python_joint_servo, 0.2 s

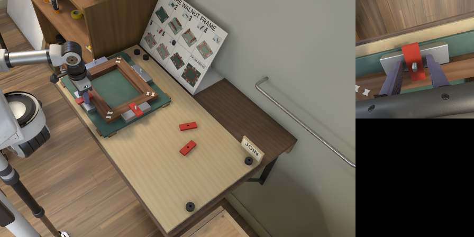R joints -111 91 89 135 88 90 -25, 487 238 65, 0 0 -100, -3 100 0, 41. Torso joints 687. Base. Camera 260 -658 1028, 39 49 -78, 82 -58 5
arm.servo_j([-1.943, 1.592, 1.545, 2.352, 1.542, 1.573, -0.442])
arm.gripper.move(0.041)
torso.move(0.687)
base.move(0.000, 0.000, 0.000)

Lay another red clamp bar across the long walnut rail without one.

arm.servo_j([-1.937, 1.617, 1.492, 2.351, 1.487, 1.594, -0.451])
